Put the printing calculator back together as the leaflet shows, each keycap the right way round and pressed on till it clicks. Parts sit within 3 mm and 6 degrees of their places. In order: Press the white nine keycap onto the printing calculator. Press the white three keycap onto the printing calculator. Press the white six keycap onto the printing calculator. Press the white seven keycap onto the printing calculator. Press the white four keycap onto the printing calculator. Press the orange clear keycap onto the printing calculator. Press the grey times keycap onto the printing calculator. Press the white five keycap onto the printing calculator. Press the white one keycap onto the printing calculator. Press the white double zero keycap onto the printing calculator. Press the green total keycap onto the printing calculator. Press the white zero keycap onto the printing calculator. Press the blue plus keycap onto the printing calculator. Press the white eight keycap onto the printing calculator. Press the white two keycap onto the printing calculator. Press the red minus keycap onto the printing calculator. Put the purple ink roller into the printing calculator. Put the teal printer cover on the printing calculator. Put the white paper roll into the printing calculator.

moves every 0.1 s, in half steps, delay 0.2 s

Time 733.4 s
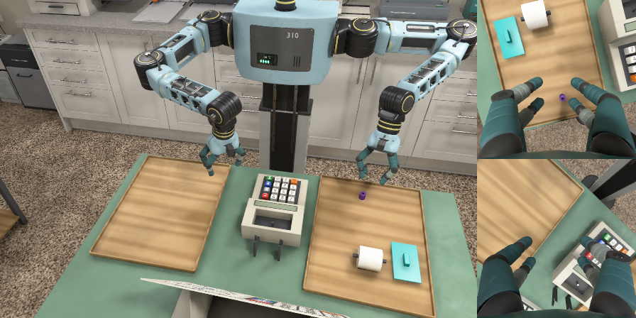C541 R482684452490598517585499553076t519454631i519545631m481545632r481455632e434631498 L594699447480592465413500550037t519527631i519474631m481474631r481527631e659624516

R413460490491454492500t500490499i500511499m500511499r500489499 L495570539473520519500t500494499i500508498m500508498r500492498
R416460489491454492500i500507499m500507499r500493499 L496558535474522520500t500501501i500497501m500497501r500503501
R424464491492454490500t500490500i500510500m500511499r500489499 L498542527478520517500m500496501
R431470491490454489500t500495500i500505500m500506500r500494500 L499528521485516514500
R442474491492454490500t500493500i500508500m500508500r500492500 L499514513490510508500t500501500
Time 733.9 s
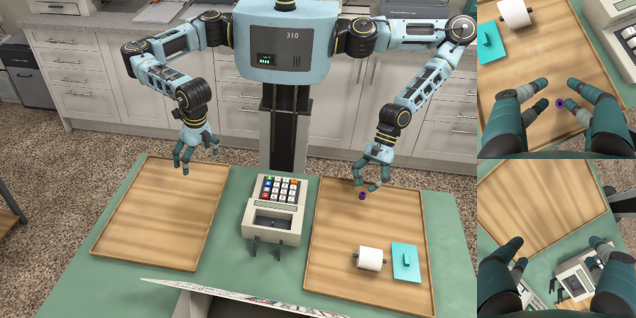C541 R465676450493600506563499577101t519441631i519558631m481558631r481442631e423628508 L593713453464581454421500562030t519524631i519478631m481478631r481522631e660624522

R451478492493456489500
R465484493495462490500
R476492497495472492500 L499500502
R487496499498482496500
hold
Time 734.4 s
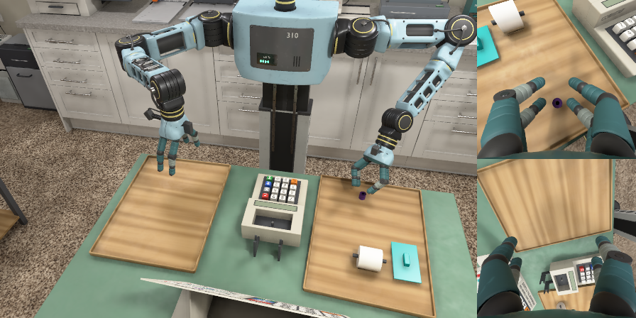C541 R456672448500600501539499592112t519434631i519566631m481566631r481434631e419627514 L593715454459577452424500565033t519525631i519476631m481475631r481524631e660624523

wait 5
L498498503
hold
L500498504
hold
hold
